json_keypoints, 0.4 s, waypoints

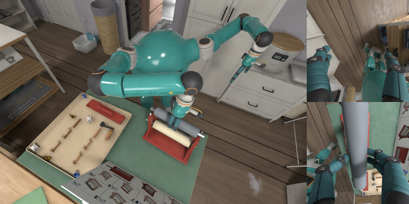R 471 -89 235, 0 0 -100, 68 -73 0, 37, tips 0 -27 144, 12 27 146, -12 28 146. L 240 420 182, 0 0 -100, 42 -91 0, 126, tips 0 75 145, 12 -74 147, -12 -74 147. Base. Camera 725 -290 782, -55 19 -81, 27 96 5
{"right": {"points": [470.7, -88.6, 354.8, 451.0, -68.1, 234.7, 490.2, -110.1, 234.8], "thumb": [0.0, -27.0, 144.5], "index": [11.5, 27.5, 146.4], "middle": [-11.5, 27.5, 146.5]}, "left": {"points": [240.2, 420.3, 302.0, 271.2, 353.8, 182.1, 209.3, 486.2, 181.8], "thumb": [0.0, 75.1, 145.4], "index": [11.5, -74.1, 146.5], "middle": [-11.5, -74.1, 146.5]}, "base": [0.0, 0.0, 0.000]}

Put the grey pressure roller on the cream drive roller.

{"right": {"points": [469.9, -88.8, 346.4, 455.4, -73.8, 226.3, 484.4, -104.8, 226.4], "thumb": [0.0, 0.7, 133.6], "index": [11.5, 3.7, 139.2], "middle": [-11.5, 3.8, 139.2]}, "left": {"points": [239.9, 420.4, 302.0, 270.9, 353.9, 182.2, 209.0, 486.3, 181.9]}}
